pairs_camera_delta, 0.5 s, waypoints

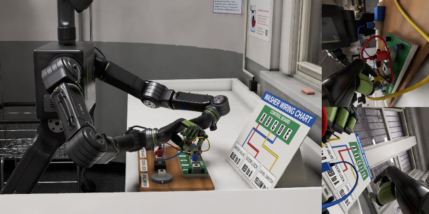R 129 112 1659, 85 44 -28, 50 -85 18, 17, tips 15 24 125, 16 69 126, 6 44 74, -10 40 66, -22 39 60. L 116 150 1838, -3 77 -64, 100 4 0, 2, tips 15 -36 124, 15 -60 125, 7 -45 63, -10 -43 56, -22 -42 51. Base. Camera 1478, 0 -98 -22

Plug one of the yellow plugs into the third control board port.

R: position x=+0 y=+0 z=+0 thumb thumb_x=+0 thumb_y=+0 thumb_z=+0 index index_x=+0 index_y=+1 index_z=+0 middle middle_x=+0 middle_y=+0 middle_z=+0 ring ring_x=+0 ring_y=+0 ring_z=+0 little little_x=+0 little_y=+0 little_z=+0 | L: position x=+0 y=+2 z=+1 rotation rx=+0.3 ry=-0.1 rz=+0.1 grip=-2 thumb thumb_x=+3 thumb_y=-17 thumb_z=-6 index index_x=+4 index_y=+19 index_z=-7 middle middle_x=+0 middle_y=+0 middle_z=+0 ring ring_x=+0 ring_y=+0 ring_z=+0 little little_x=+1 little_y=+0 little_z=+0 | base forward=+0 left=+0 turn_left=+0.0
